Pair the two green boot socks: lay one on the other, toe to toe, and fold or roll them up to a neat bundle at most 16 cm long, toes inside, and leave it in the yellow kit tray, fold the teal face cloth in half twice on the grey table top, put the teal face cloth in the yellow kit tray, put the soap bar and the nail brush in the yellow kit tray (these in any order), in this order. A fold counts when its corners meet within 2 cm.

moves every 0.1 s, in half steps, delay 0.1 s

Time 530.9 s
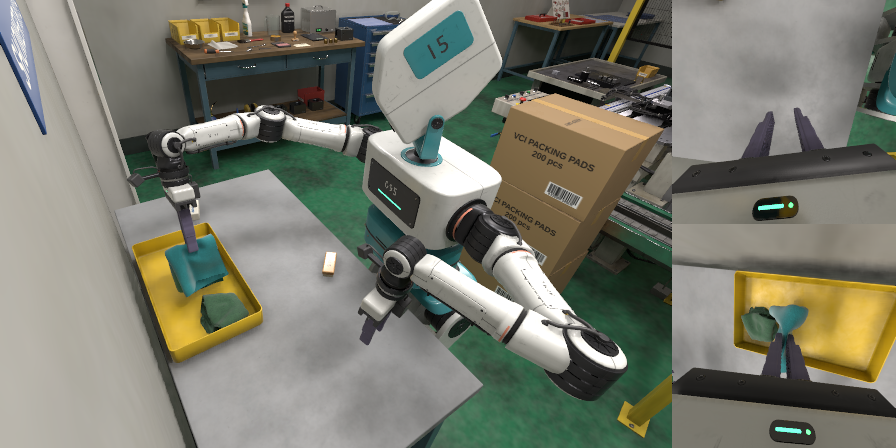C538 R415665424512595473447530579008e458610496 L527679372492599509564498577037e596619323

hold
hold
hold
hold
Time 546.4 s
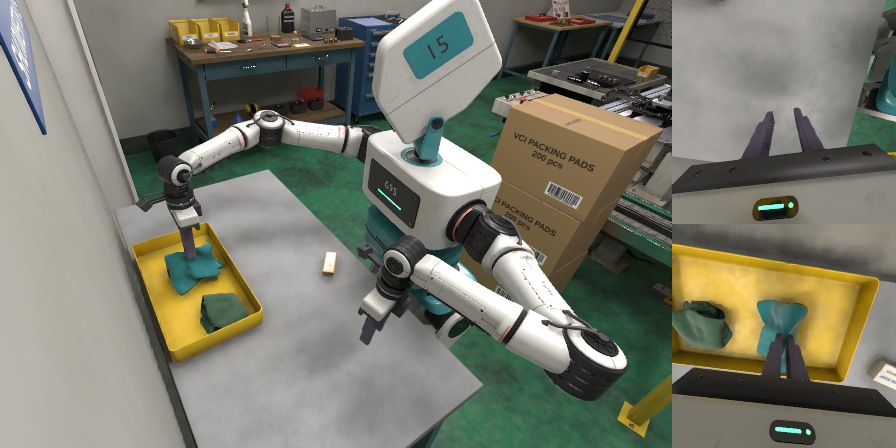C538 R406684438497600495444503583008e457615498 L527679372492599509564498577037e596619323

hold
R500484503
R497472508
R494472514
R491480517
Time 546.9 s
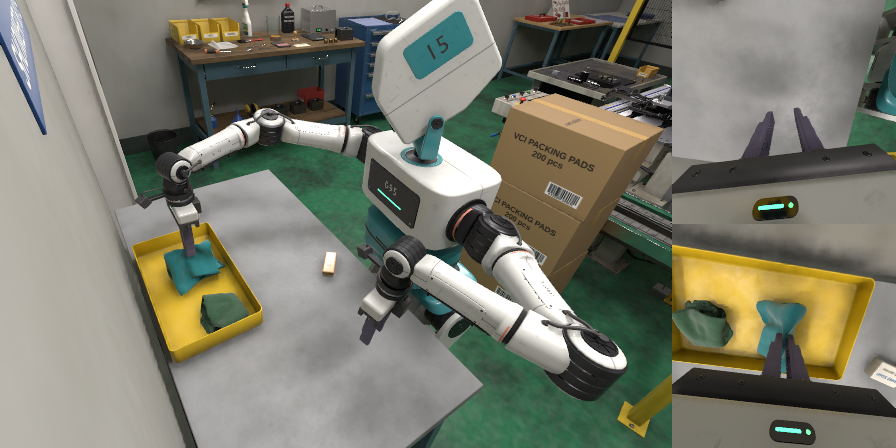C538 R406681439497600495444503583008e457613499 L527679372492599509564498577037e596619323

R489494520
R489506523
R487518521
R490524515
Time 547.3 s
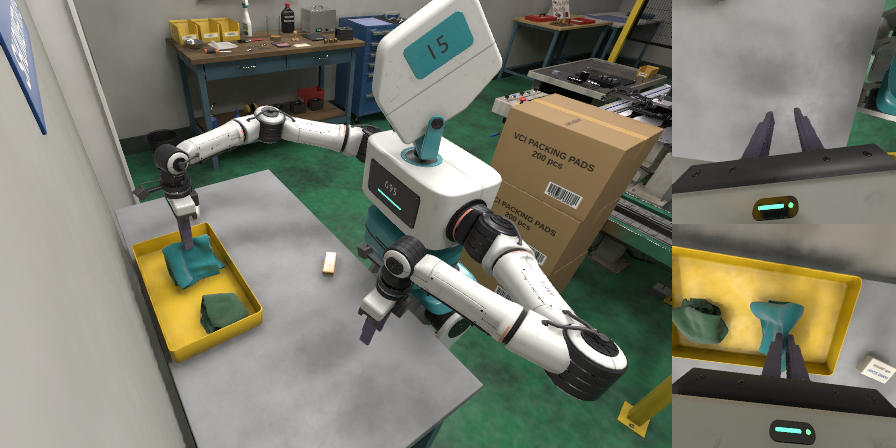C538 R403679443497600495444503583008e457613501 L527679372492599509564498577037e596619323

R496516507
R499504501
hold
hold
R491516511499510499500
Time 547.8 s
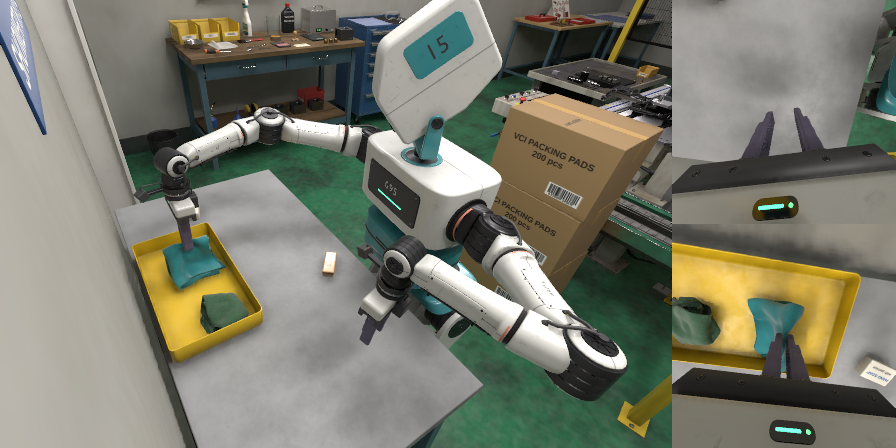C538 R402683445497600495444503583008e457614502 L527679372492599509564498577037e596619323

R486532523497518497500
R483540525494516497500
R484540524493510499500
R486540520492504497500
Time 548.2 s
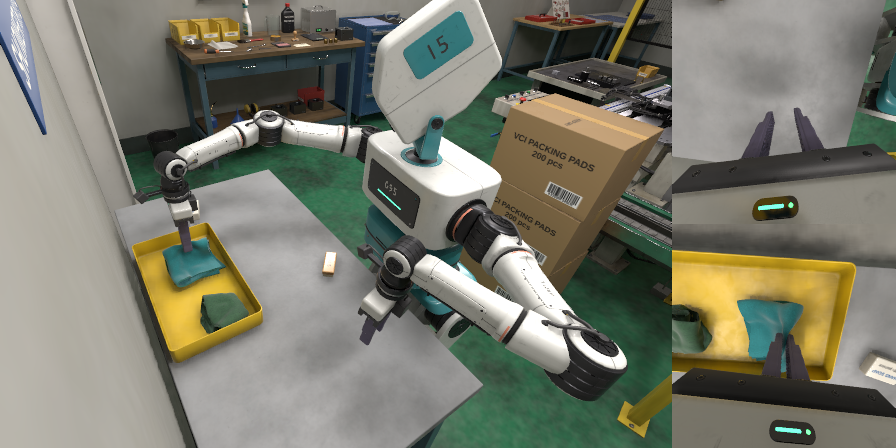C538 R400688449498600493452505588008e457618504 L527679372492599509564498577037e596619323

R487540518493502496500
R490536513493502496500
R493530510494500497515
R493518513496500499500
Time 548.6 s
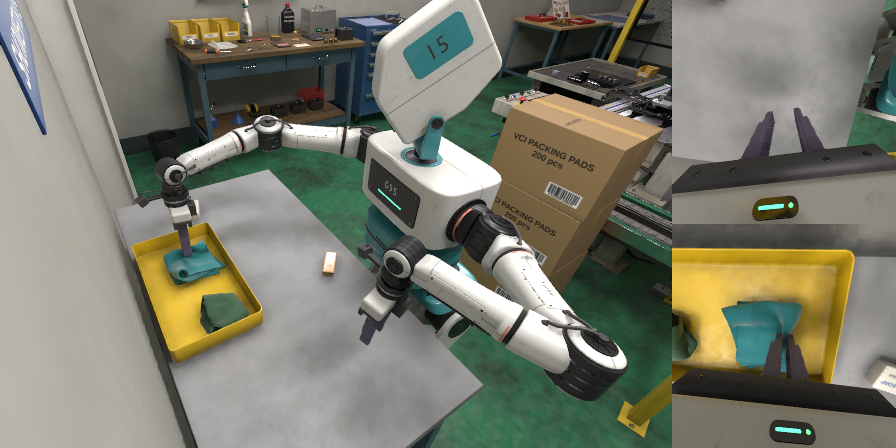C538 R397697453500599488454511588008e456623507 L527679372492599509564498577037e596619323

R494508514497500500528
R493506516
R494504514500500500528
R493500513
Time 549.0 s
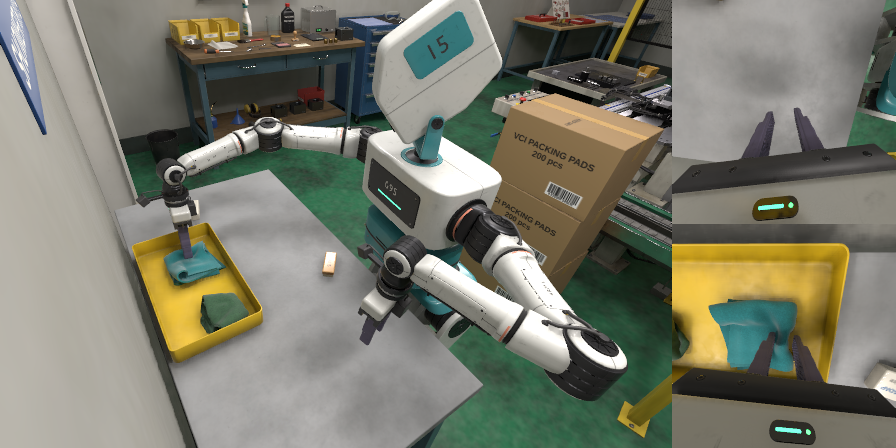C538 R395699456501599486454513588036e456624509 L527679372492599509564498577037e596619323

R494500511
R497500508
R499498504
R497486503
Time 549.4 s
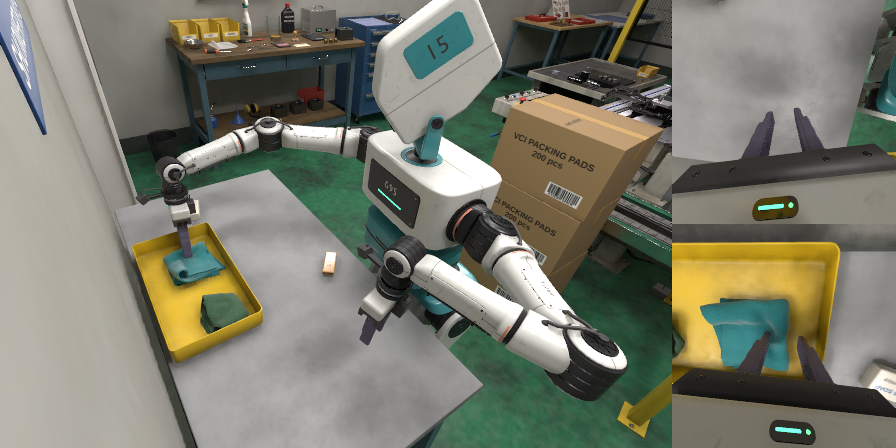C538 R394699458501599486454513588050e456624510 L527679372492599509564498577037e596619323

R499468501
R503442497e501464499
R506428492e503460497
R504452493
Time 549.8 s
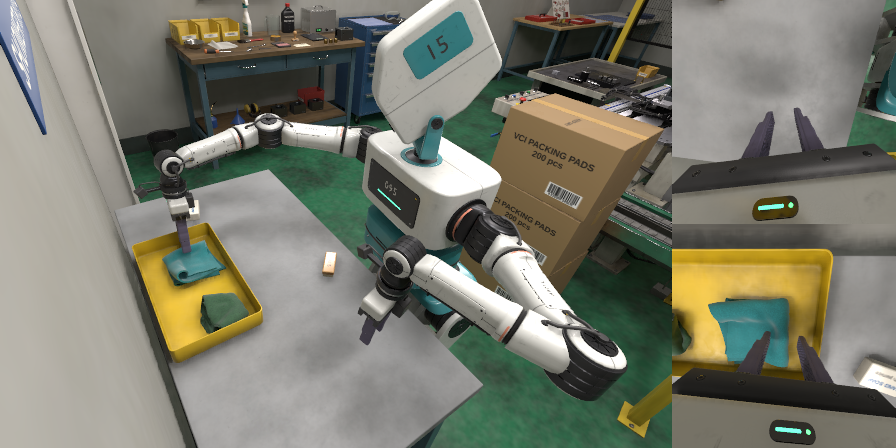C538 R394692459501599486454513588050e456620510 L527679372492599509564498577037e596619323

R501486496
R500500500
R500500500
R504500496501500499486
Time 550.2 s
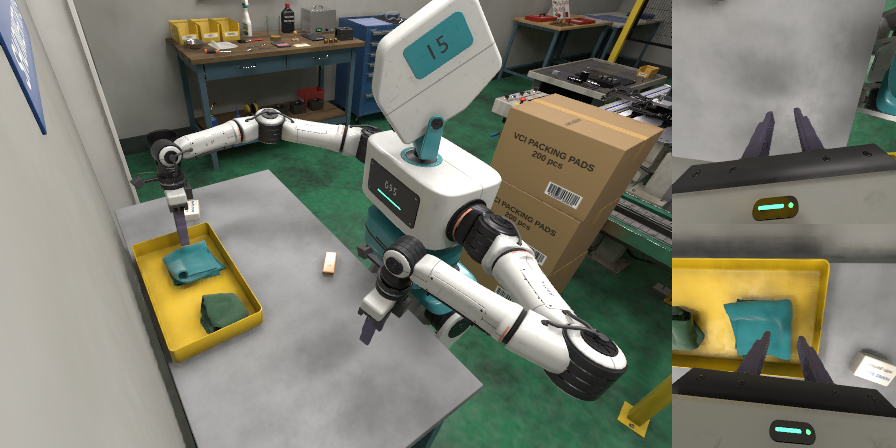C538 R395686458501599486454513588050e457618510 L527679372492599509564498577037e596619323

R533500473510496501500
R561500448518492507500
R573500437521492510500
R575506437521492507500
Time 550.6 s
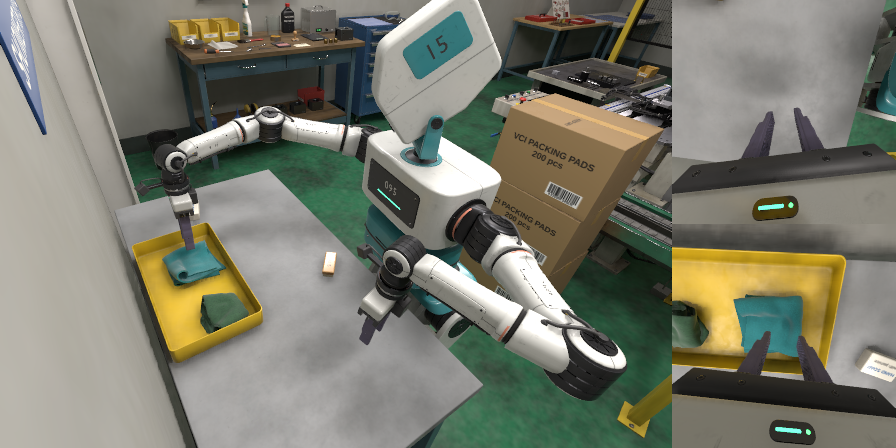C538 R402686452499600493451505587040e457615508 L527679372492599509564498577037e596619323

R574512438521490507500
R570516442520492506500
R544510465513496504500
hold
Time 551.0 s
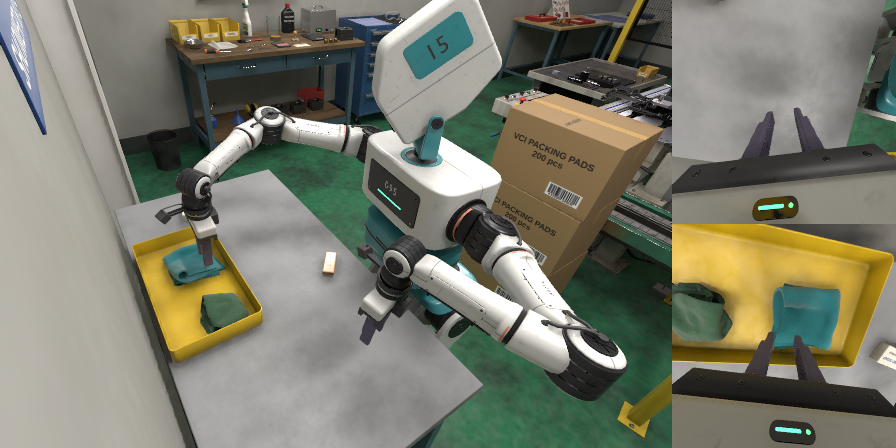C538 R418688438492599509446488583036e458612497 L527679372492599509564498577037e596619323

hold
hold
R500526503
R499550507
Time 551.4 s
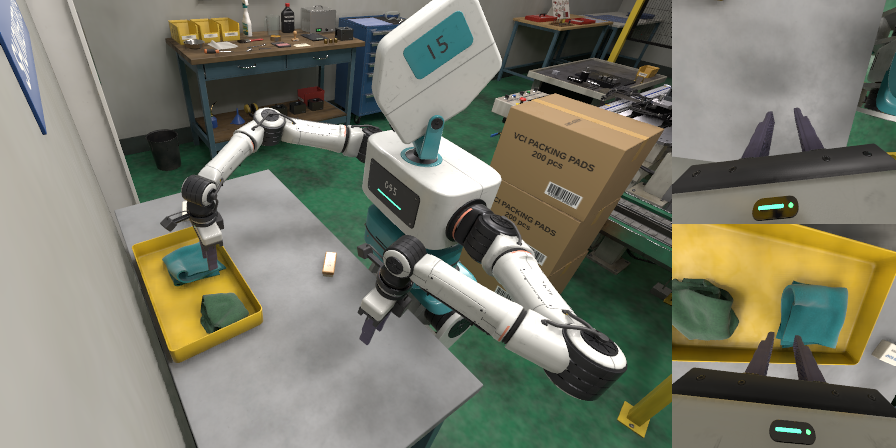C538 R419688437491599511445486583036e458612495 L527679372492599509564498577037e596619323

R499550507
R499534504
R499526501
R499522501
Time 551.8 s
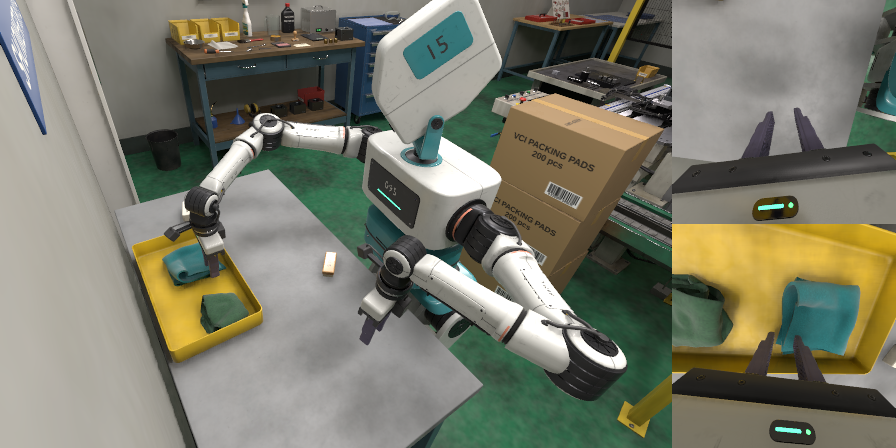C538 R419697438492599511445487583036e457617496 L527679372492599509564498577037e596619323

R499514501
R499506504499498499488
R496502507
R494502508501500499476
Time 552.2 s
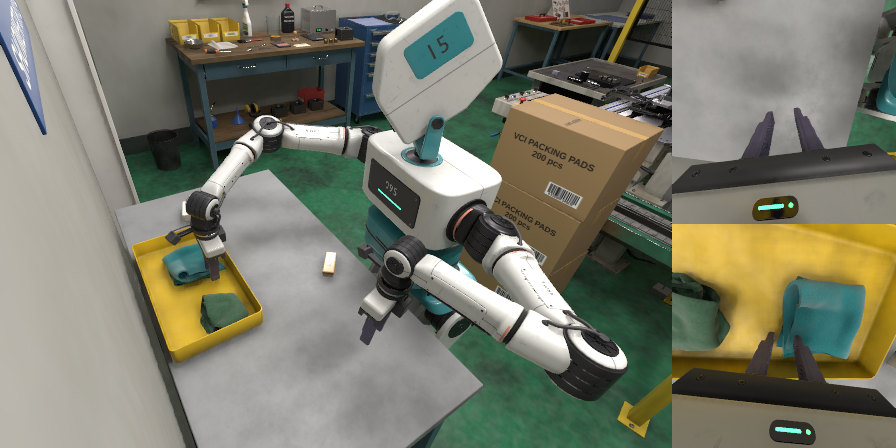C538 R419700438492599510445487582036e457618496 L527679372492599509564498577037e596619323

R494502508
R496502510500500500465
R497502506
R499504504
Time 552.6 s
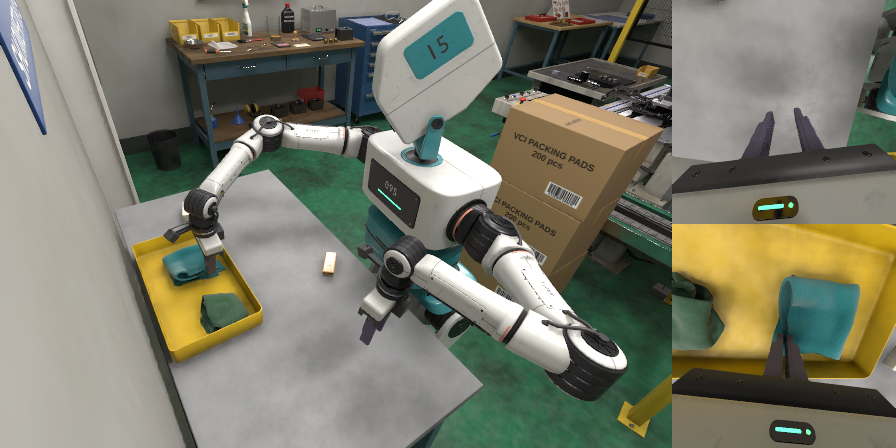C538 R418699440492599511445486582004e457618497 L527679372492599509564498577037e596619323

hold
R499502504
R497490506e501488501
R494478506
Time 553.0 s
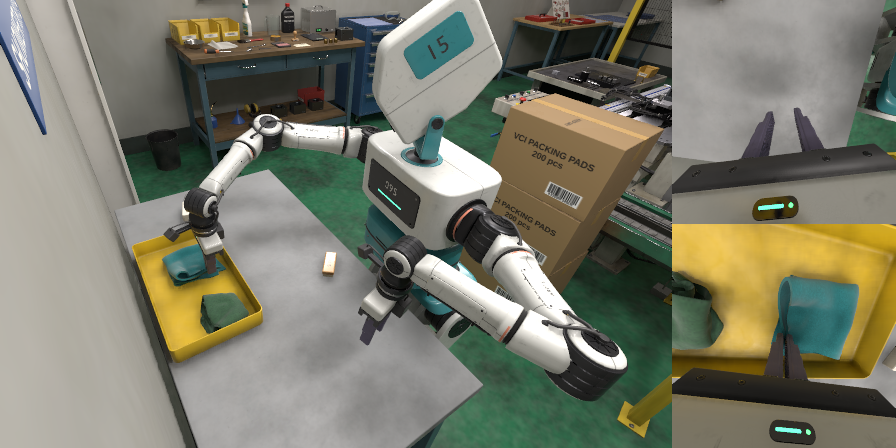C538 R417699440492599510445487582004e457618497 L527679372492599509564498577037e596619323

R491466508500498500500
R491462514500496500500
R491462517500496500500
R494466517501494499500
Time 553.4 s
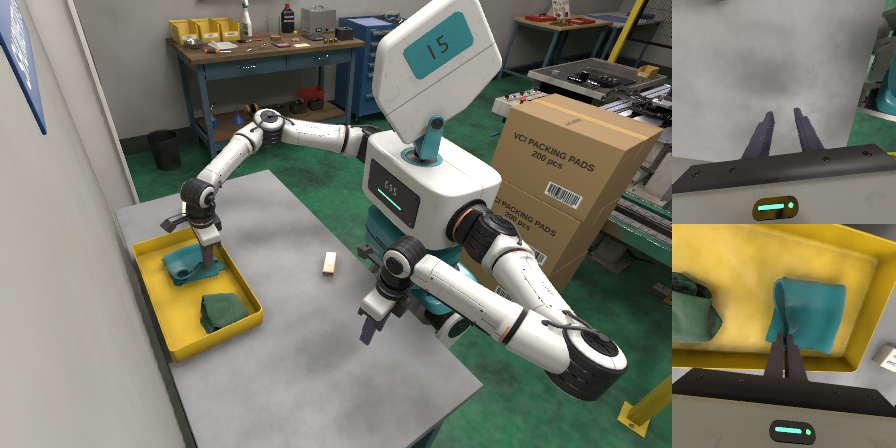C538 R416693442492599510444487582004e457614500 L527679372492599509564498577037e596619323

R503484514501492499500
R514502511500492500500
R520514509500490500500
R520518506499492499500
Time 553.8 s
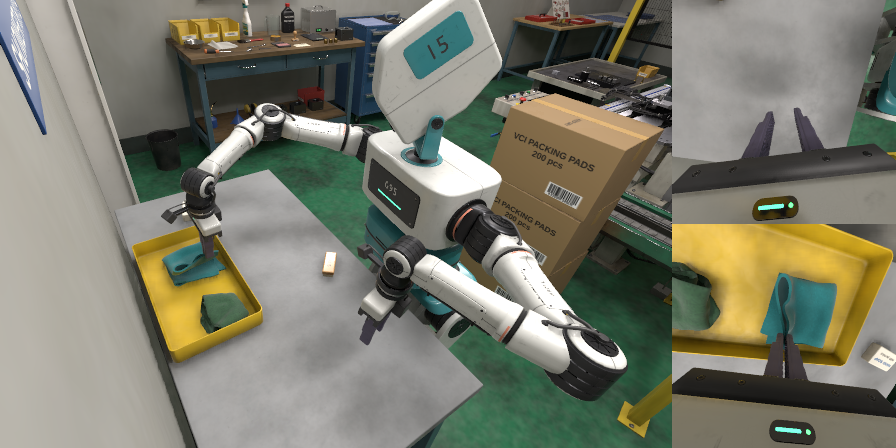C538 R416689445492599510440487579004e457612504 L527679372492599509564498577037e596619323

R516524499496496496500
R510528496493498493500
R506528494490498490500
R504524496487500490500
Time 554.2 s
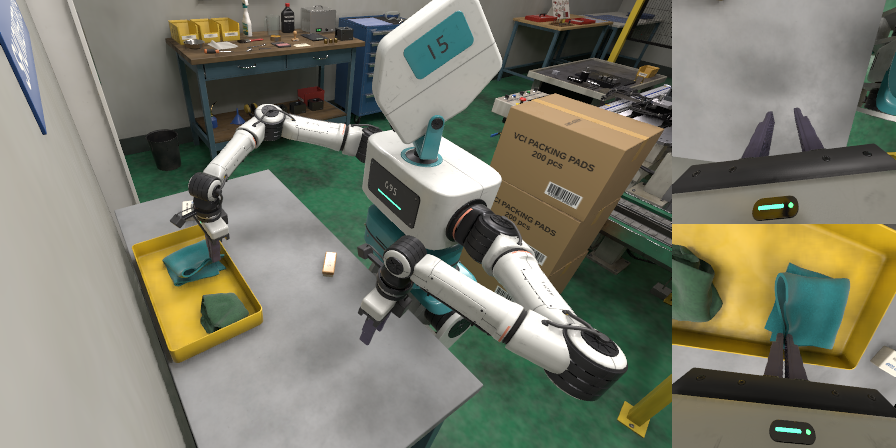C538 R420694446494600507437491577004e457614507 L527679372492599509564498577037e596619323

R501514499490500493500
R501504499
R501500499
hold
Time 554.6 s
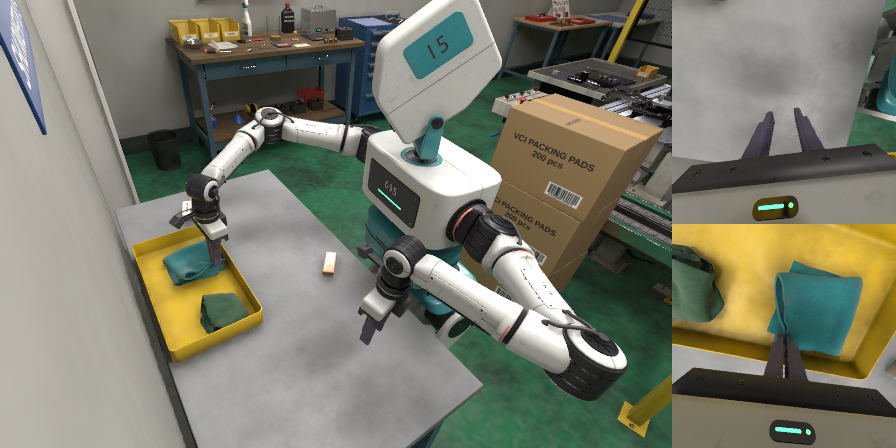C538 R420698445499600501436499577004e457617509 L527679372492599509564498577037e596619323

R500496500
R492482497501506501500
R483468494503512503500
R483474486504516504500
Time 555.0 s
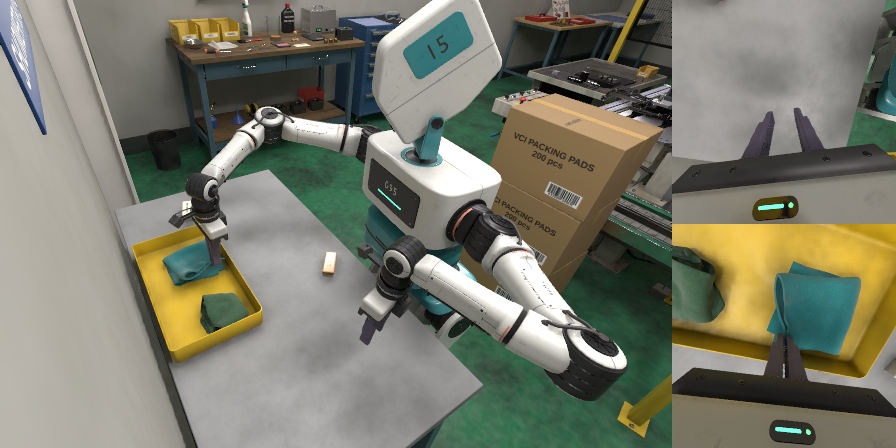C538 R420696445498600501437498578004e457616508 L527679372492599509564498577037e596619323

R487492479507518504500
R492510474507516504500
R494520477507512504500
R499524484506506506500
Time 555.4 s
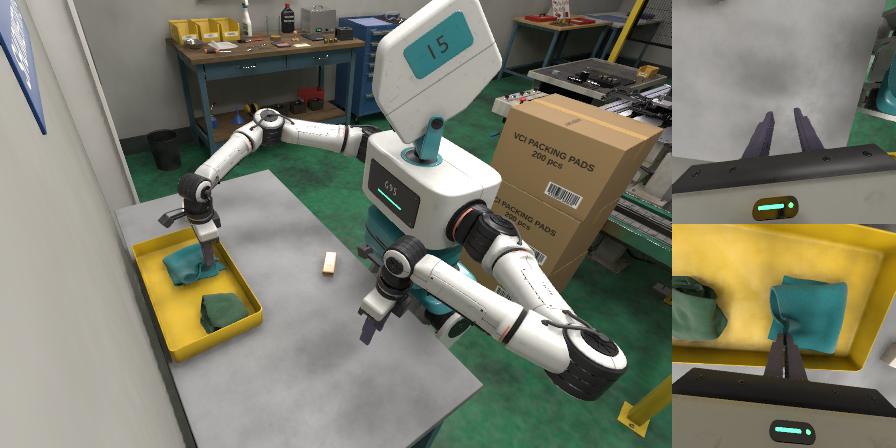C538 R417693441496600506447493585004e457615500 L527679372492599509564498577037e596619323

R503524489504504504540
R501516493503502503540
R499506499501502501540
R500502500500500500540
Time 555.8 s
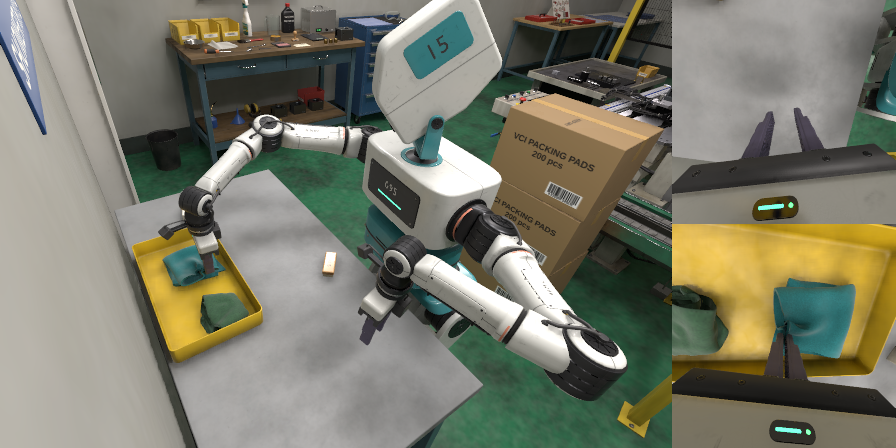C538 R417698438494599510450488586004e457617495 L527679372492599509564498577037e596619323

R501500501500500500524
hold
hold
hold
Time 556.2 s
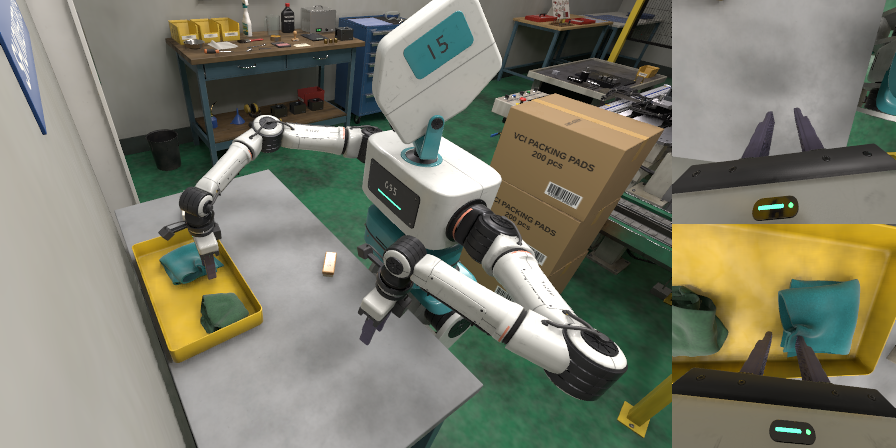C538 R417698438494599510451488586046e457617495 L527679372492599509564498577037e596619323

R500498500
hold
R499498499
hold
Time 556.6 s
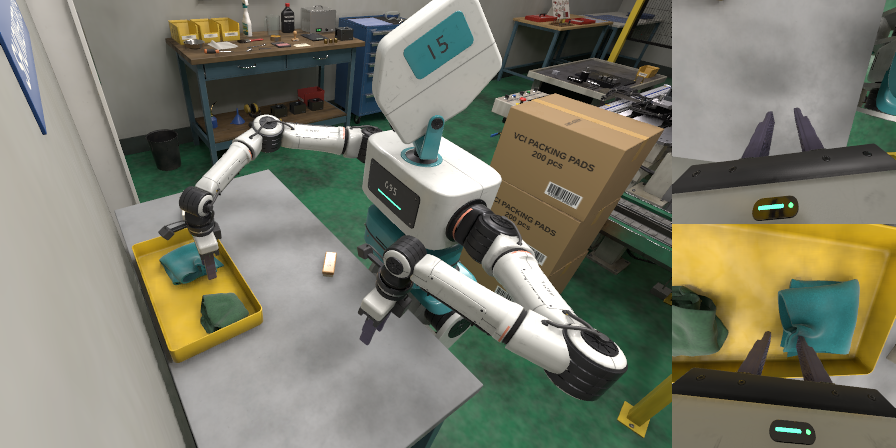C538 R417698438494599510451488586048e457617495 L527679372492599509564498577037e596619323

R500500500
hold
hold
R499494513497502500500
R498490524496504499500
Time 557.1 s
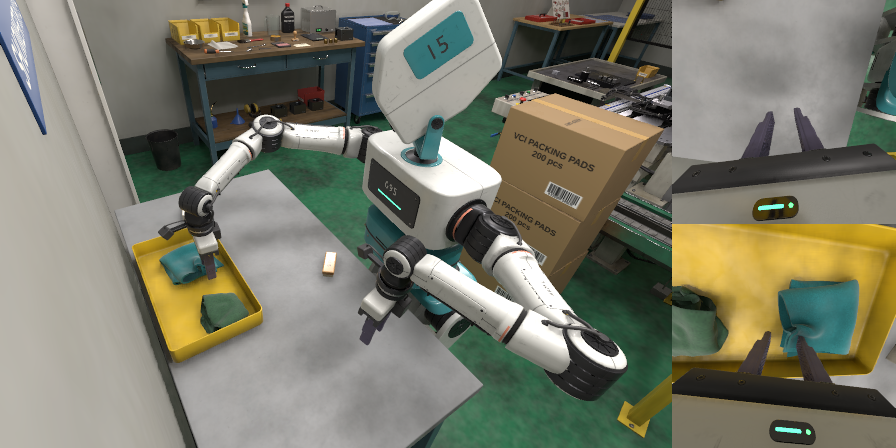C538 R417698439494599510451488586048e457617495 L527679372492599509564498577037e596619323

R498504518
R499522507
R499526501
R500520500
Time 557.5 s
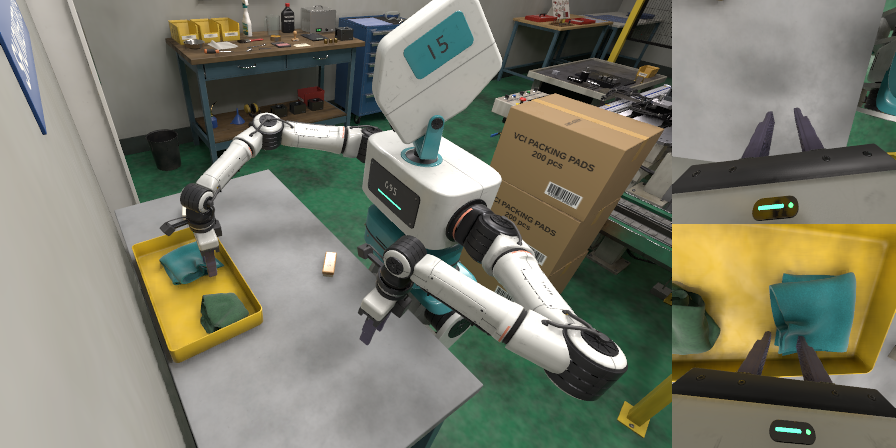C538 R416699442494600508452490587048e457617499 L527679372492599509564498577037e596619323

R500512500
hold
hold
R500510500506500503500
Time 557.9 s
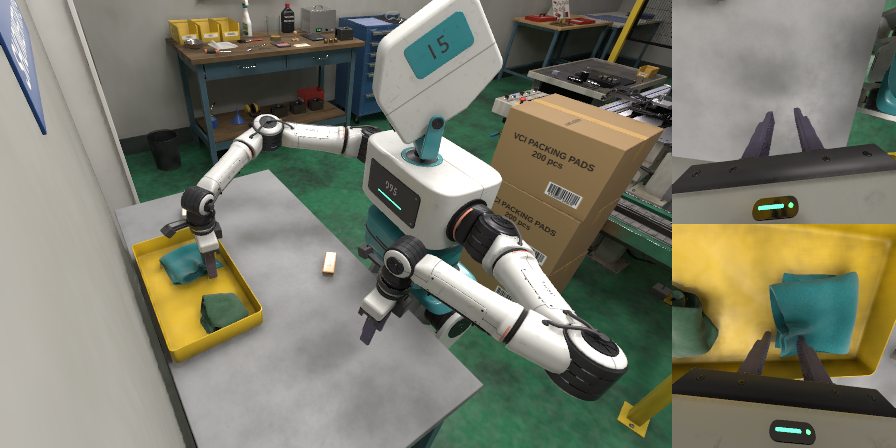C538 R416700442494599509452490587048e457618499 L527679372492599509564498577037e596619323

R500510503514500506492
R499508504514500506500
R497508508510500504483
R496508510507500504500
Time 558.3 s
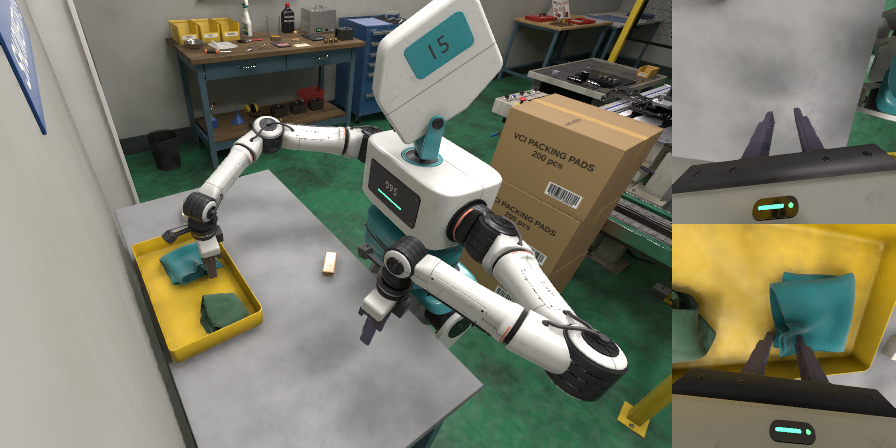C538 R416701442490598517453480586033e457618494 L527679372492599509564498577037e596619323

R497508508506500503500
hold
hold
hold
hold
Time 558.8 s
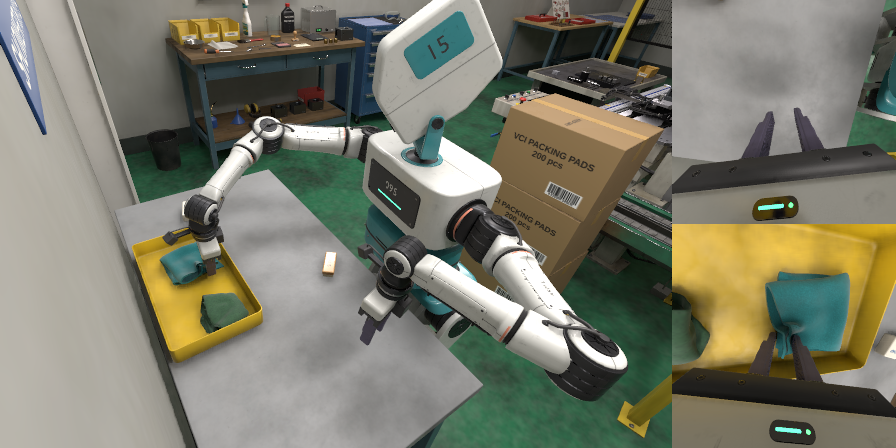C538 R416701443488597520454476585031e458618493 L527679372492599509564498577037e596619323

R499506507499500499490
R496504510497500497490
R494504511496500496490
R494502508496500496500
R496502507493500496500
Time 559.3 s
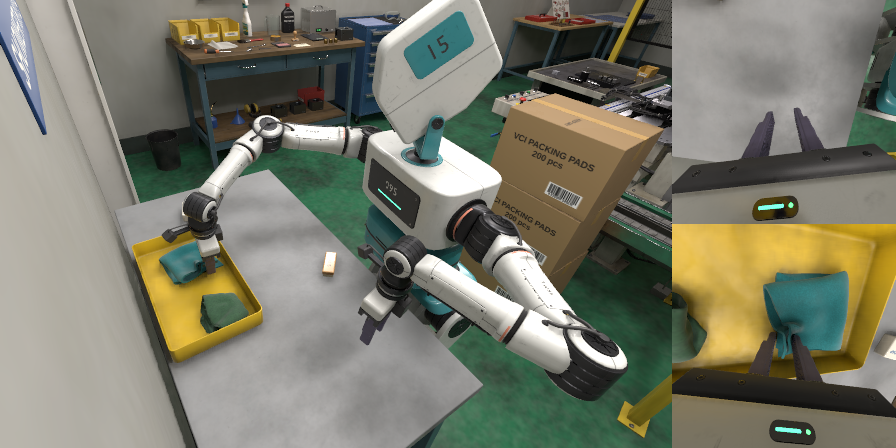C538 R415700445489598518453479586031e457618495 L527679372492599509564498577037e596619323

R497502506493500496490
R499500504493500496490e500494517
R501502501494500497493
R501502501497500497493
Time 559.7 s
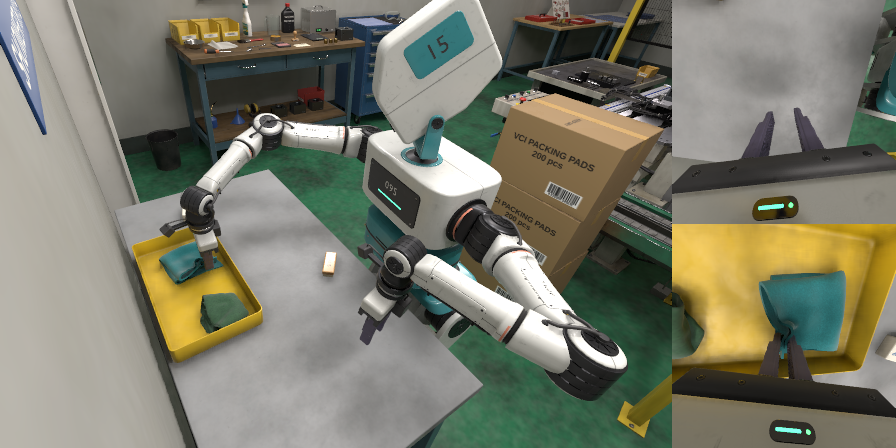C538 R414700446491599514453484587013e457617499 L527679372492599509564498577037e596619323

R500502500499500499495
R499490501497500497495
R494478503494498497500
R489466508493496496500
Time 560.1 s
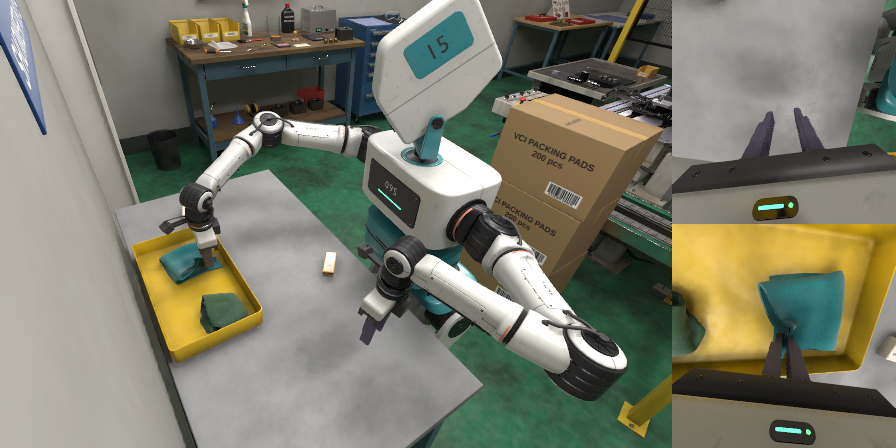C538 R414698446492599512453485587008e457616500 L527679372492599509564498577037e596619323

R484460515492494494500
R481460518490494496500
R484464518490494496500
R491478511493496496500
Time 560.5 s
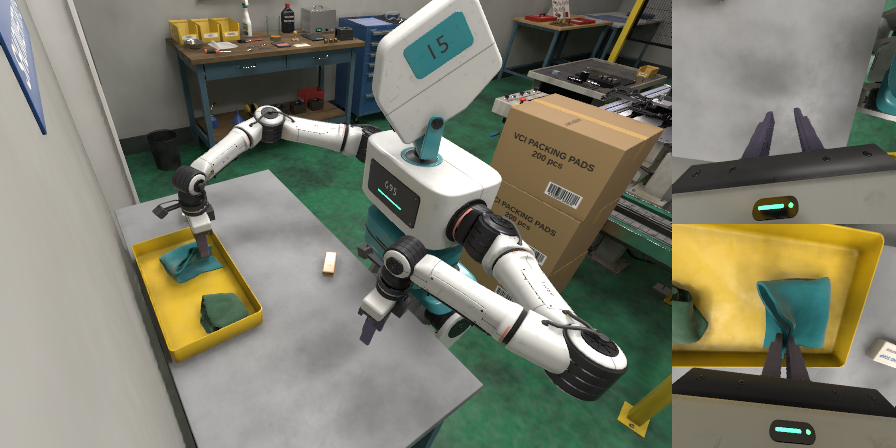C538 R411690449495600506449492586008e457614505 L527679372492599509564498577037e596619323

R497492503
hold
hold
hold
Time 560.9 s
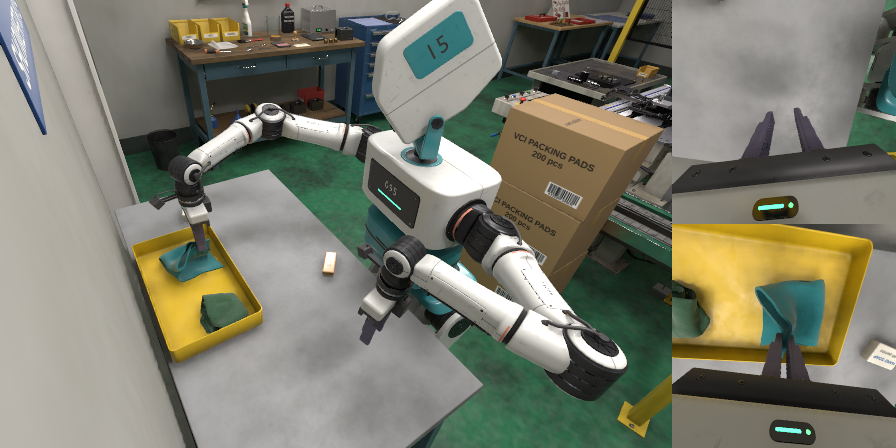C538 R410688451497600503448496585008e457613507 L527679372492599509564498577037e596619323

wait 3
R508512503500496500500
R517524506503494500500
R518526504503494500500
R517524503501494501500
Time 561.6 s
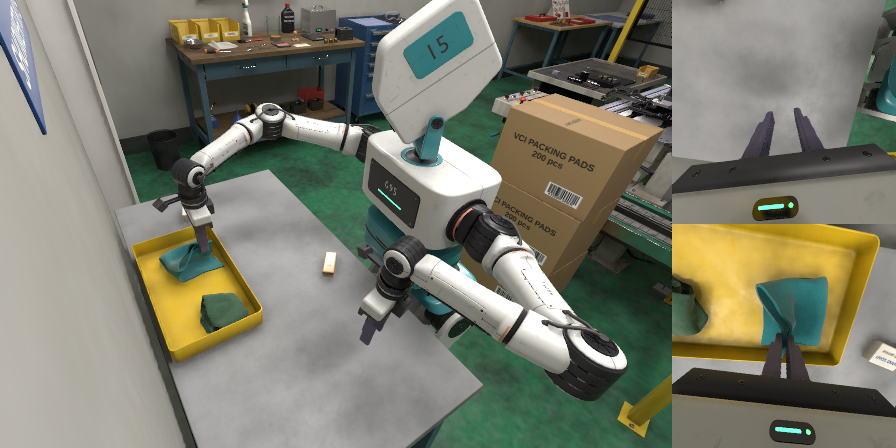C538 R411690451497600504446495584008e457614509 L527679372492599509564498577037e596619323

R514524503501494501500
R511522500
R510522499500496500500
R510520499501494501500
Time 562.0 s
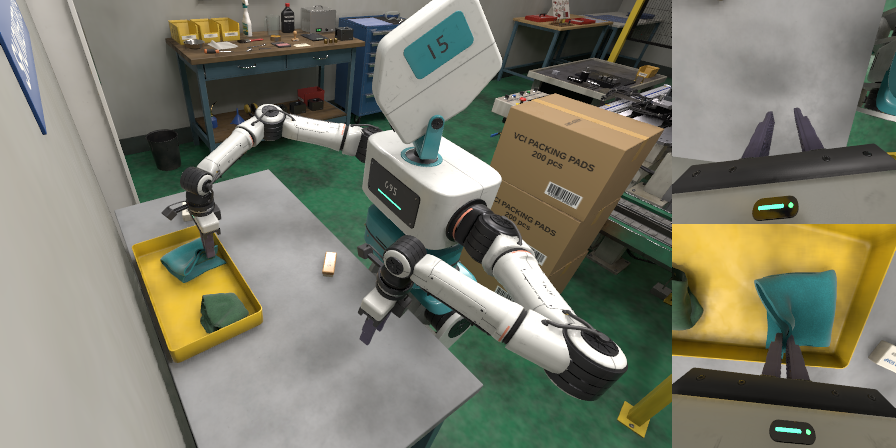C538 R414695452495600505443493582008e457615510 L527679372492599509564498577037e596619323

R507512499
hold
hold
R501496504497498497500
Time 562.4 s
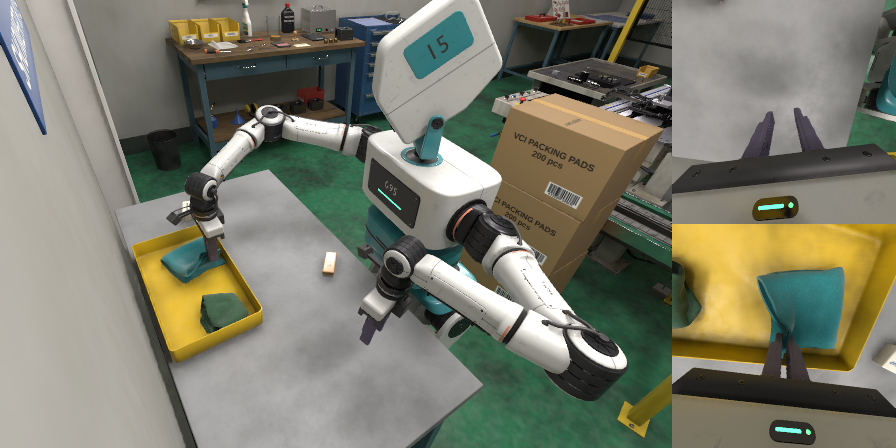C538 R416698451494600506442492581008e457616510 L527679372492599509564498577037e596619323

R503490509494496494500
R503496506494496494500
R504506501496496496500
R503514500496496496500
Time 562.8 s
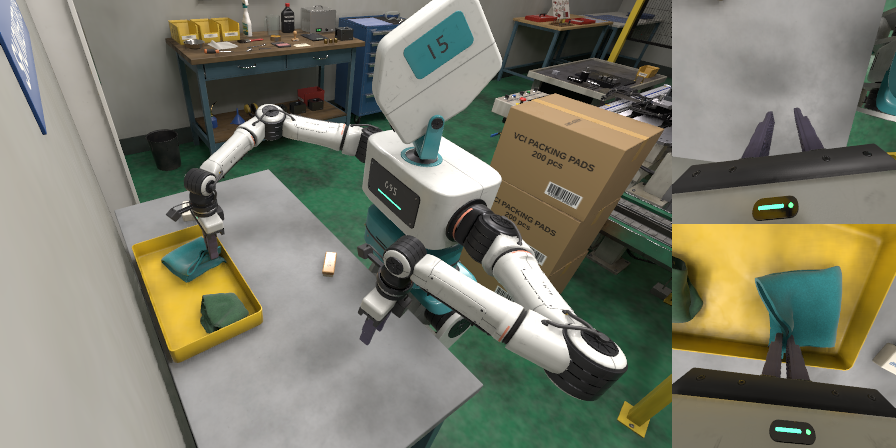C538 R416697452497600503440496580008e457616513 L527679372492599509564498577037e596619323

R503518500494496497500
hold
R501506501499500499500
hold
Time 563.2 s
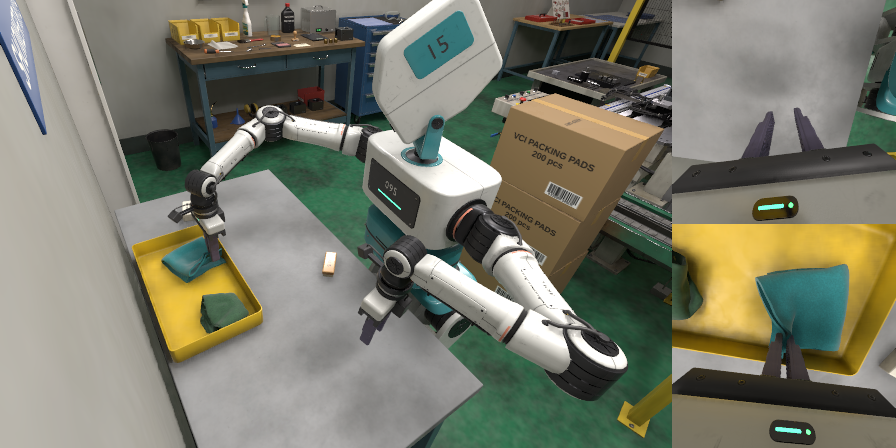C538 R417699452498600500438499579008e457618514 L527679372492599509564498577037e596619323

hold
R497504491499504499500
R494504483499508499500
R493504479500510500500
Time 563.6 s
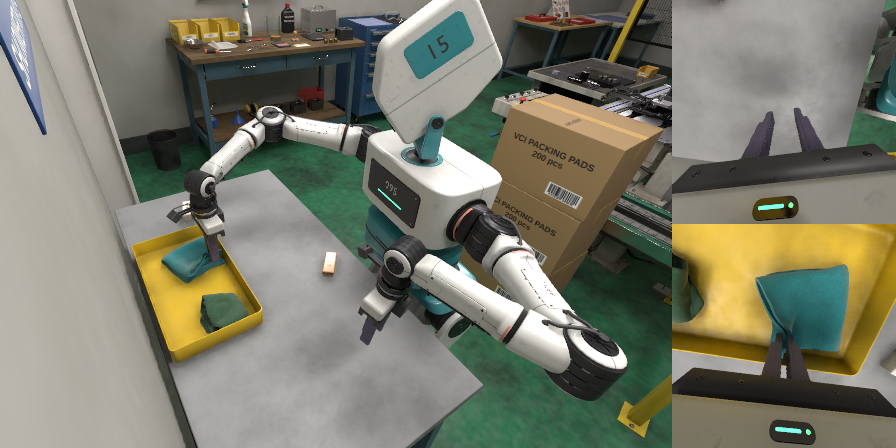C538 R416699451499600500441499580008e457618513 L527679372492599509564498577037e596619323

R494504477500512500520
R500504480
R507504482499502499540
R511504483500502500530
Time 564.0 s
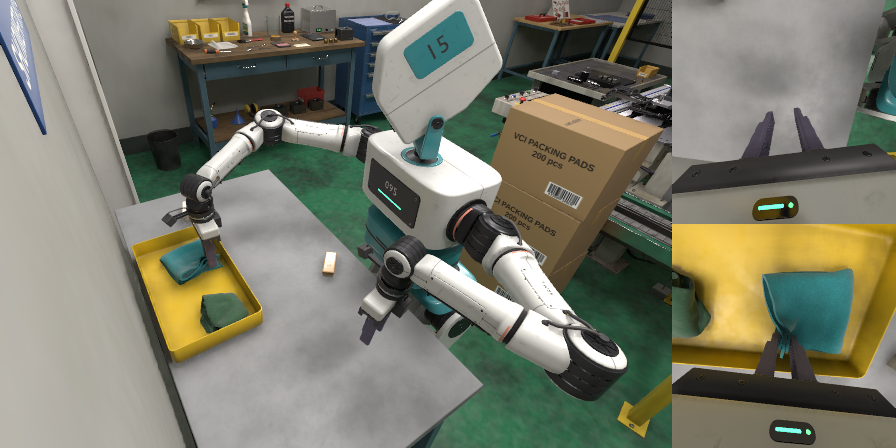C538 R416699447499600501446499584031e456618508 L527679372492599509564498577037e596619323

R513502482
R509500486
R506498492
R504486493
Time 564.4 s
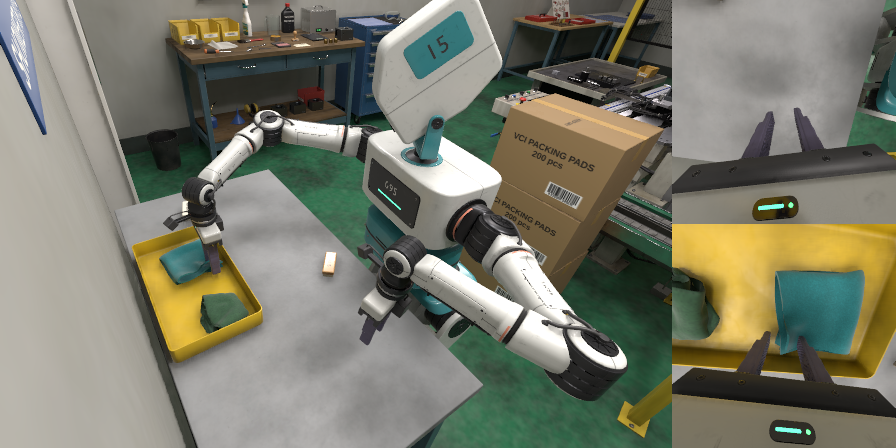C538 R418699444498600501446498584050e456618506 L527679372492599509564498577037e596619323

R503472494
R499454499497500497500
R494442506e507470513
R493436510496500499500
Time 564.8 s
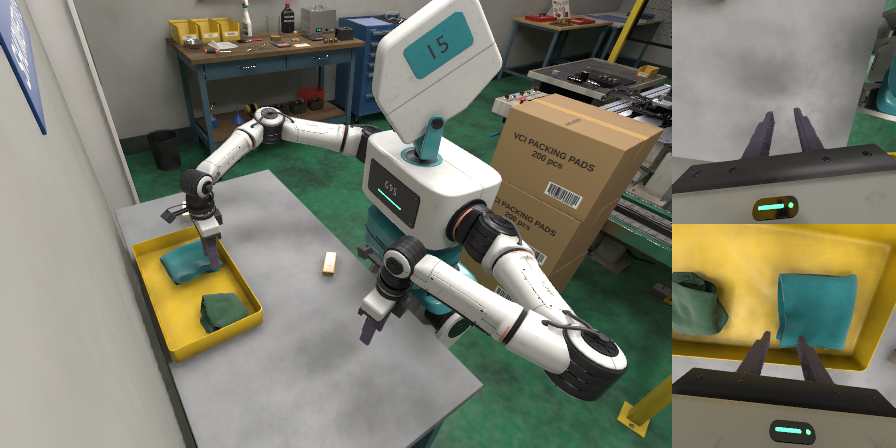C538 R418692444500600500446500584050e457616506 L527679372492599509564498577037e596619323

R494438508496500499500
R497462506
R499488501
hold
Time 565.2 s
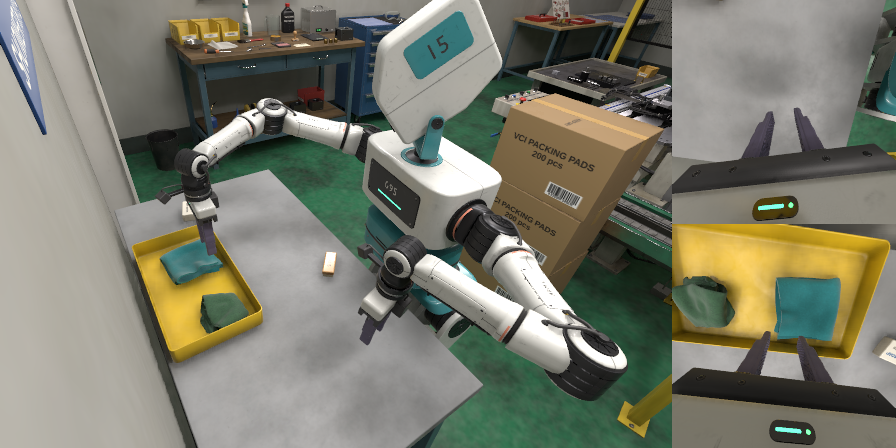C538 R417681445500600497446502584050e458610509 L527679372492599509564498577037e596619323

R500500500
R501502499503500500500
R511506492511498506500
R523514483523498514500
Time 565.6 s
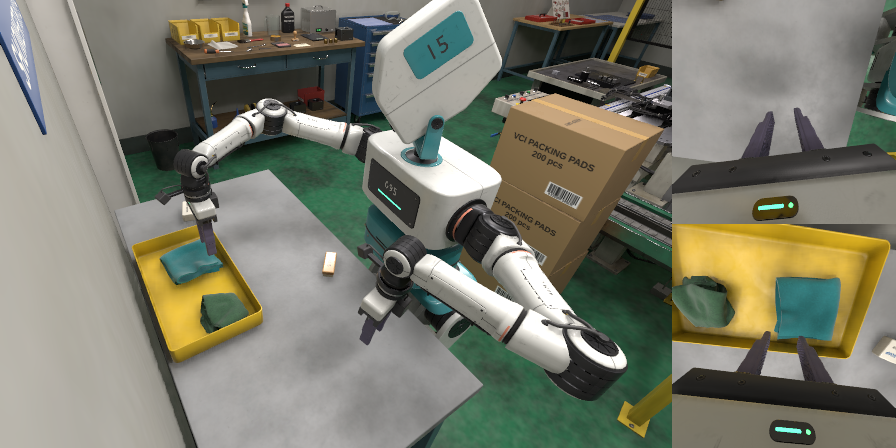C538 R417682445500600499446500584050e458610508 L527679372492599509564498577037e596619323

R528514480527500519500
R528514480527500519500
R527514479527498519500
R528512478528498517500
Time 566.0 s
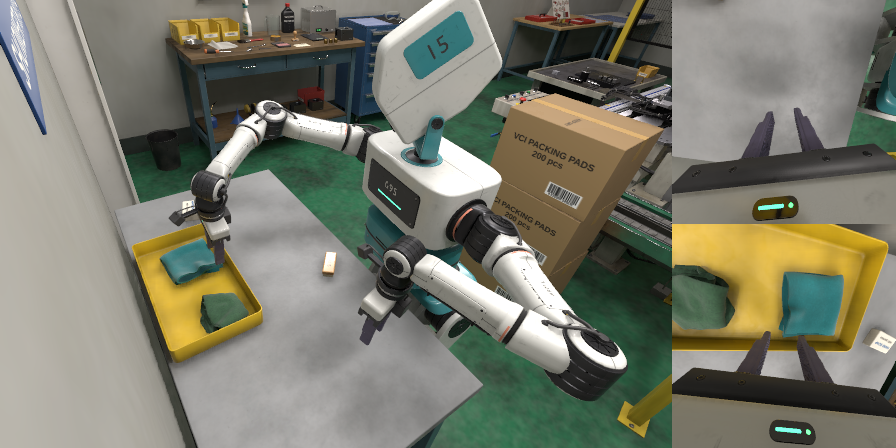C538 R424685440487597519447477582050e459608498 L527679372492599509564498577037e596619323

R530512479528500517500
R528512480527500519500
R528512480527498519500
R527512482527498516500
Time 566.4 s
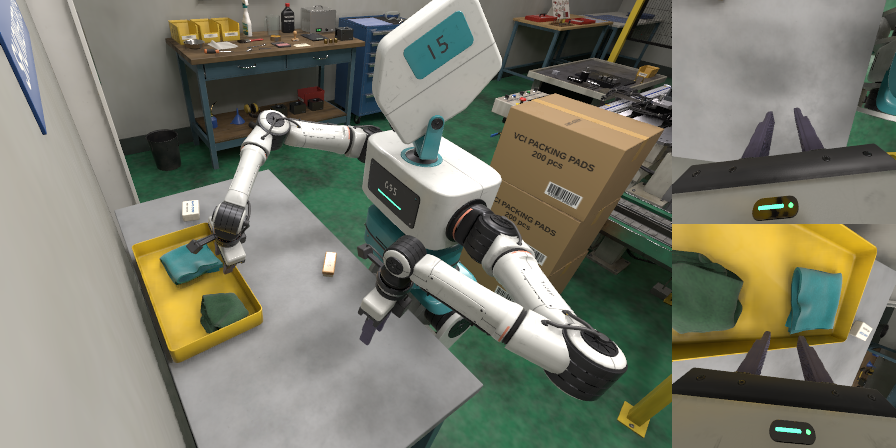C538 R430687435473588538451453574050e463608481 L527679372492599509564498577037e596619323

R516506487515500510500
hold
R500500500500500500500
hold
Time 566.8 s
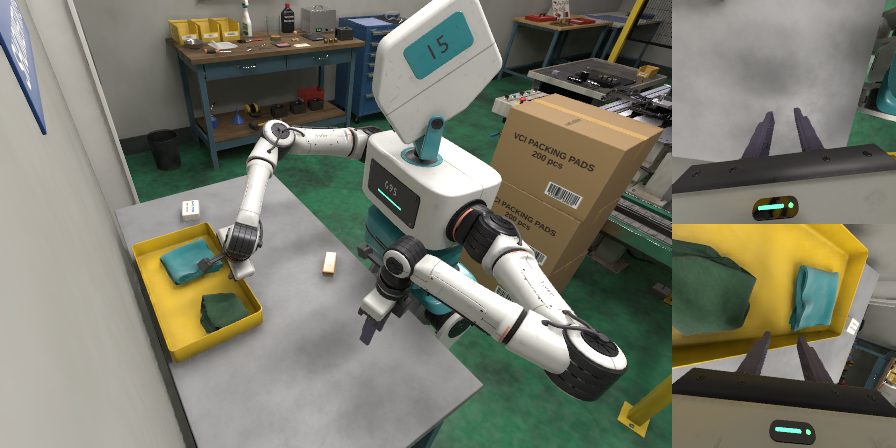C538 R433688433468582547454443569050e466610471 L527679372492599509564498577037e596619323

R497502500499500499490
R473502507486500491500
R449502514475500483500
R436502518469500480500
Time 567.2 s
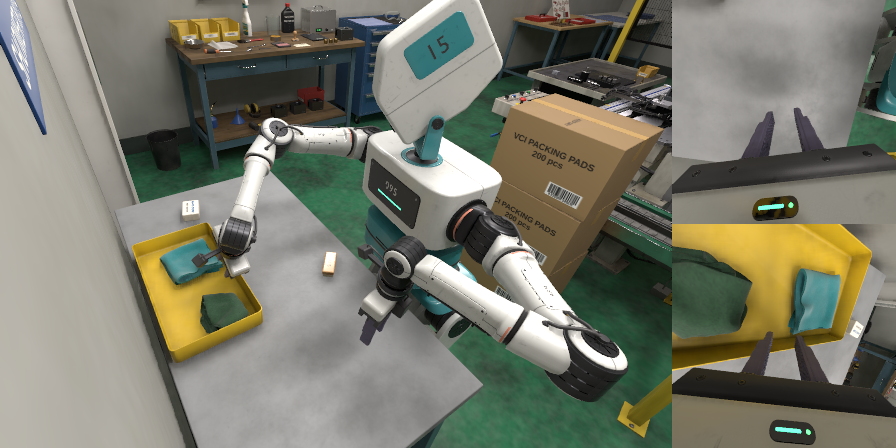C538 R429688434472587541452450572040e465610473 L527679372492599509564498577037e596619323

R435502517469500480500
R436502515469500480500
R436502515469500480500
R436502515469500480500
